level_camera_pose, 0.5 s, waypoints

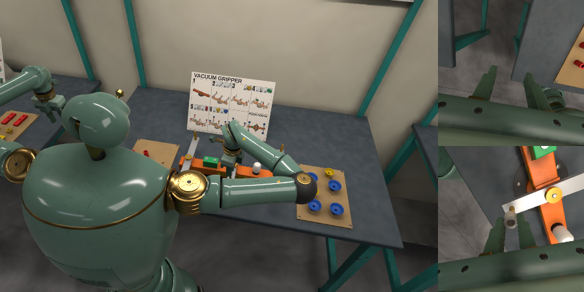R 68 858 687, 0 100 0, 35 0 94, 20. L -640 777 872, 0 100 0, 98 0 -18, 45. Base. Camera 1019, 2 72 69, 100 -3 0
R517715422500600500535500594020 L340694468500600500598500482045 B500500500

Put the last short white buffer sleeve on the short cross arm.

R518723421500600500535500594011
